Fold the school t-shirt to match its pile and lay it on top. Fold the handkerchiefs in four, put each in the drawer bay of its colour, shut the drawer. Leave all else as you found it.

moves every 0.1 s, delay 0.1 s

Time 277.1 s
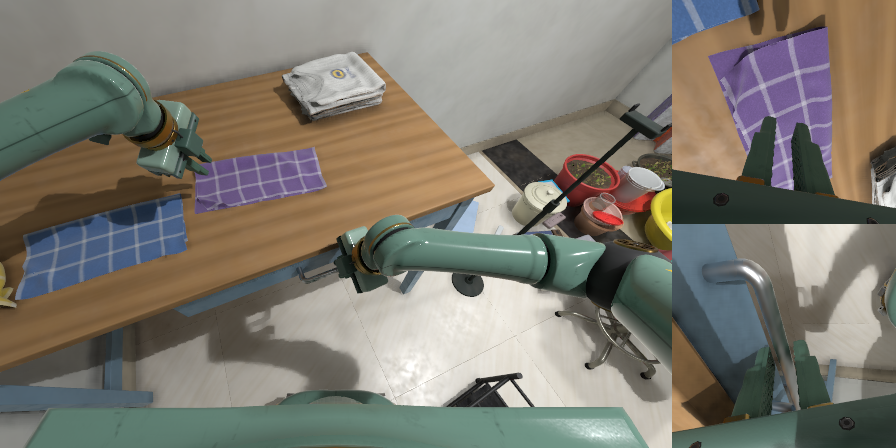C557 R503638312465591523537536414011e593582284 L435598349507593537517462591016e380552277 E500557

hold
hold
hold
hold
hold
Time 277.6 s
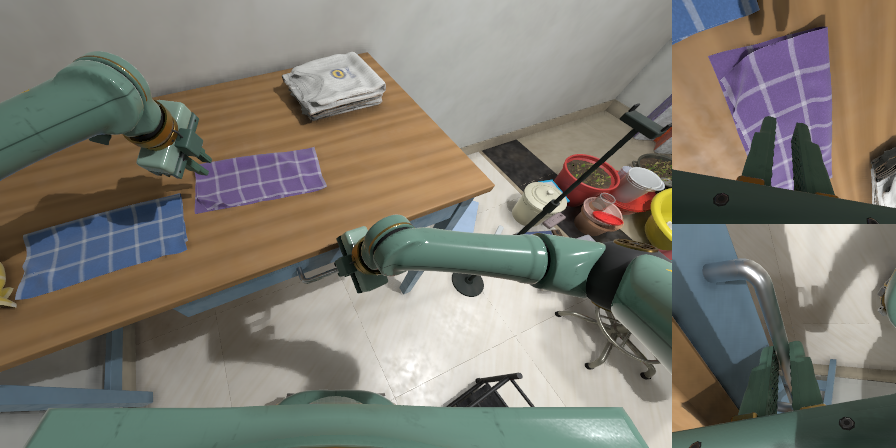C557 R503638312465591523537536414012e593582284 L435598349507593537517462591016e380552277 E500557

R501499500
hold
hold
R502499498
R503500496499500500500
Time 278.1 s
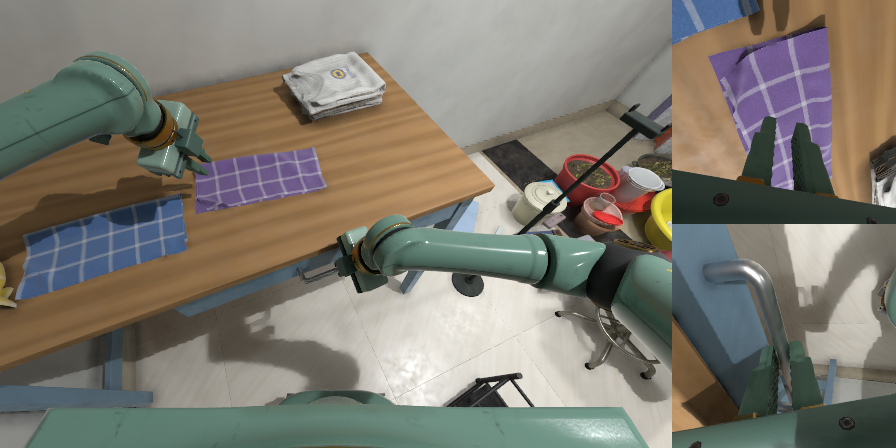C557 R503638312465591523537536414012e593582284 L435598349507593537517462591016e380552277 E500557

R504500493
R505500490499500501500
R505500489
R505500489498500500500
R505500491
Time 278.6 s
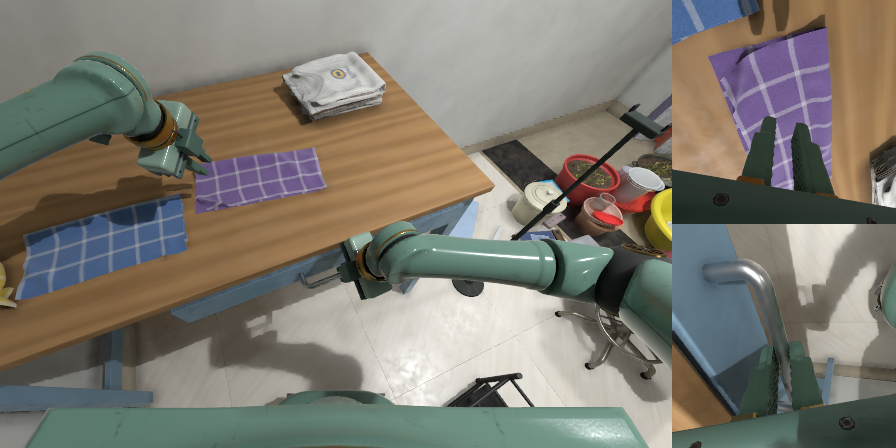C557 R504638308464591522537536414012e595583283 L435598349507593537517462591016e380552277 E500557

R504500492498500500500
hold
hold
hold
R503501495
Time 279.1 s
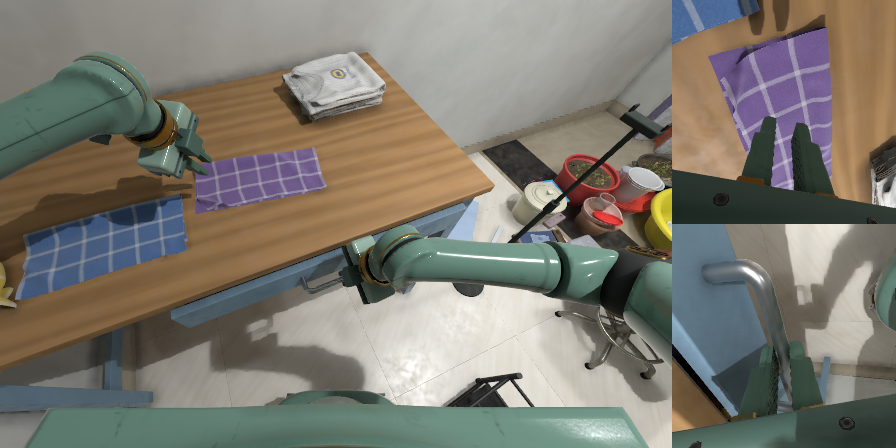C557 R505638306464591521537534414012e596583282 L435598349507593537517462591016e380552277 E500557

R504501491498500500500
R506501486
R507501483497500500500
R508501480496500500500
R509501479496500500500
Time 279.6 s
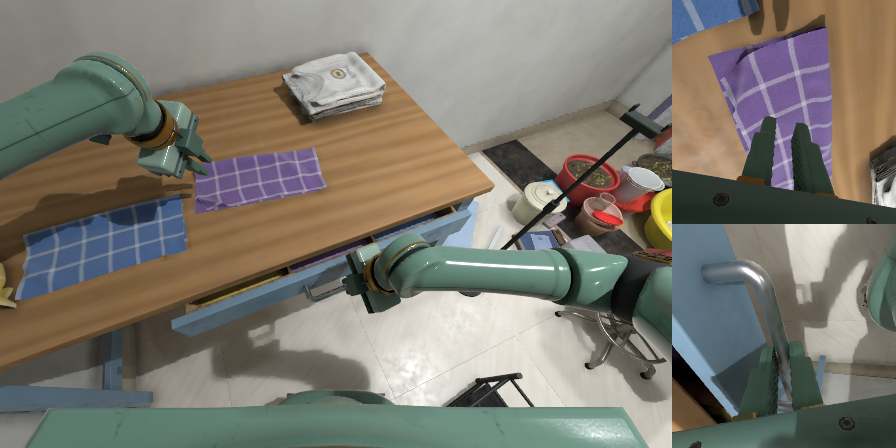C557 R507638301464591519537533413012e598583280 L435598349507593537517462591016e380552277 E500557

R509501478496500500500
R509501478496500500500
R509501478496500501500
R509501477496500501500
R509501477496500500500
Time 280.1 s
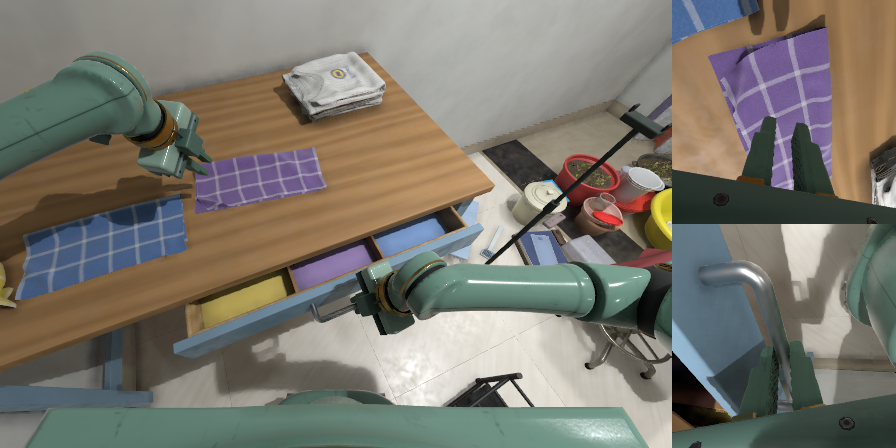C557 R512638291463592514538529412012e603583276 L435598348507593537517462591016e380552277 E500557

R509501477496500500500
R509501478496500500500
R509501477495500500500
R508501479496500500500
R507501481496500500500
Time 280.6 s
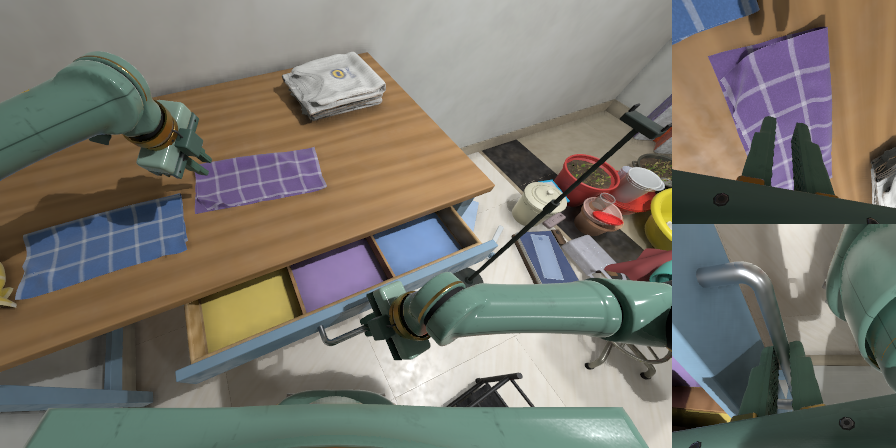C557 R516638280463593509538524411012e608583271 L435598349507593537517462591016e380552277 E500557

R506501484
R505501487497500500500
hold
R501501496
hold
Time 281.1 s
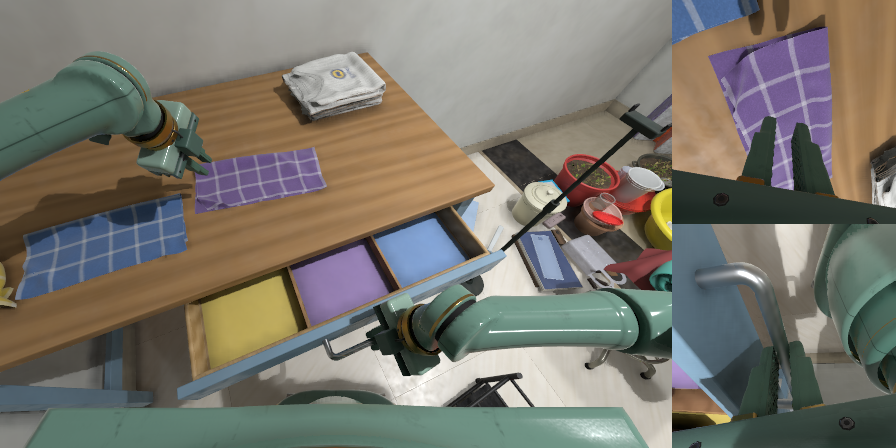C557 R518639275463593506539521410012e611583268 L435598349507593537517462591016e380552277 E500557

hold
R502501494498500500500
R504501491497500499500
R505502487495500499500
R506502485494500498500
